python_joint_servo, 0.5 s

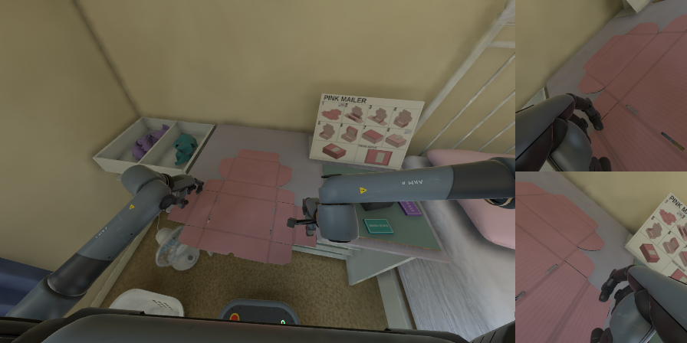R joints 80 75 -97 138 -139 69 -78, 392 -147 831, -5 1 -100, 99 -13 -5, 22, tips 18 20 107, 26 73 109, 6 44 75, -13 40 67. L joints -7 47 -11 129 38 -70 14, 472 270 816, -5 2 -100, -94 33 6, 22, tips 17 -19 107, 26 -73 109, 6 -44 75, -13 -40 66. Torso joints 609. Base. Head 3 48. Camera 127 4 1363, 67 3 -74, 5 -100 0
right.servo_j([1.404, 1.309, -1.697, 2.402, -2.424, 1.210, -1.363])
right.gripper.move(0.022)
right.move_thumb(0.018, 0.020, 0.107)
right.move_index(0.026, 0.073, 0.109)
right.move_middle(0.006, 0.044, 0.075)
right.move_ring(-0.013, 0.040, 0.067)
left.servo_j([-0.123, 0.824, -0.192, 2.249, 0.656, -1.225, 0.249])
left.gripper.move(0.022)
left.move_thumb(0.017, -0.019, 0.107)
left.move_index(0.026, -0.073, 0.109)
left.move_middle(0.006, -0.044, 0.075)
left.move_ring(-0.013, -0.040, 0.066)
torso.move(0.609)
base.move(0.000, 0.000, 0.000)
head.move(0.052, 0.839)

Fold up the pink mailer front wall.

right.servo_j([1.403, 1.305, -1.697, 2.389, -2.420, 1.203, -1.369])
right.move_thumb(0.018, 0.019, 0.107)
right.move_middle(0.006, 0.044, 0.074)
right.move_ring(-0.013, 0.040, 0.066)
left.servo_j([-0.112, 0.822, -0.198, 2.236, 0.657, -1.225, 0.248])
left.move_thumb(0.017, -0.019, 0.108)
left.move_ring(-0.013, -0.040, 0.067)
base.move(-0.067, 0.000, -0.002)
head.move(0.055, 0.838)
